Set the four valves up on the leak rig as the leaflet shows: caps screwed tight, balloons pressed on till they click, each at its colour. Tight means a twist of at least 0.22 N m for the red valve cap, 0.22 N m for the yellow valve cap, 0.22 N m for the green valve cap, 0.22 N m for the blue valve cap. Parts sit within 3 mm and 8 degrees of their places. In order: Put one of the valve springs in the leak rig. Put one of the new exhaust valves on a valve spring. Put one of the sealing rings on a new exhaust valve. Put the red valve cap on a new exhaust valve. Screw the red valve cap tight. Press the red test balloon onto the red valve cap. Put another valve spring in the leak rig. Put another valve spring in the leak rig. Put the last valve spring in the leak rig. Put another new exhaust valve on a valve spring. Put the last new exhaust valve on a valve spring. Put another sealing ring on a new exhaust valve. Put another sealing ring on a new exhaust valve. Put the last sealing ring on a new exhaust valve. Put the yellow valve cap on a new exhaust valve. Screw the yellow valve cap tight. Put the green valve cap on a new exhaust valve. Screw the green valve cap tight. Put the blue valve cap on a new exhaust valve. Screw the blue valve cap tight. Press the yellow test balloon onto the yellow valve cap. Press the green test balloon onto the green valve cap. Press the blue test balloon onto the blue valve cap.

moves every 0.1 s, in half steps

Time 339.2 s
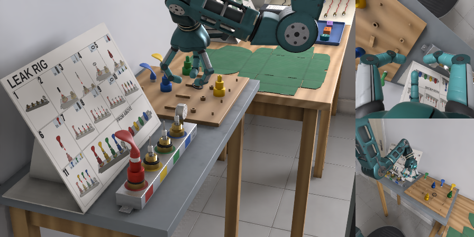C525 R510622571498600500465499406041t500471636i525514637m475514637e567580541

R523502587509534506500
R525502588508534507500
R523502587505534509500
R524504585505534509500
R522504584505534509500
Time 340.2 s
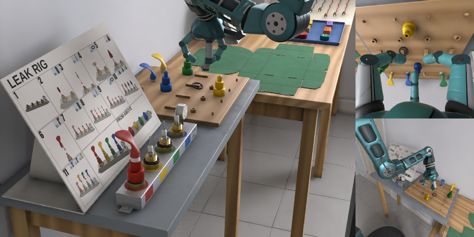C525 R519627612486598512418495443041t500471636i525514637m475514637e564578553

R509526551503534510500
R508526549502532512500
R504526538502524512500
R501528524503516510500
R497530514504510506500
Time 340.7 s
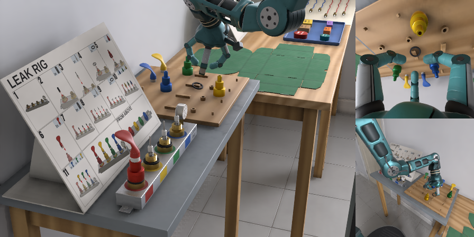C525 R520634622480597517408488463041t500471636i525514637m475514637e562576558

R495530507
R494524504500504500500
R495518502
R497510501
hold
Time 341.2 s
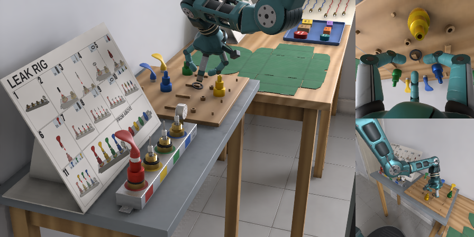C525 R519639623481596518407488465041t500471636i525514637m475514637e560575560

hold
hold
R500506500
R497516501
R495524502
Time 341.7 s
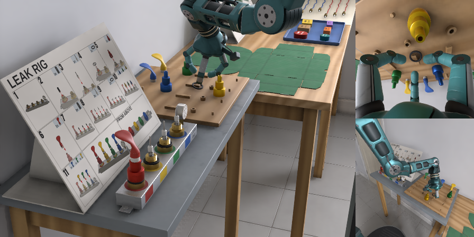C525 R519640623481596518407488465041t500471636i525514637m475514637e560575560

R492528503
R492526503
R495524502
R497520501
R497514501
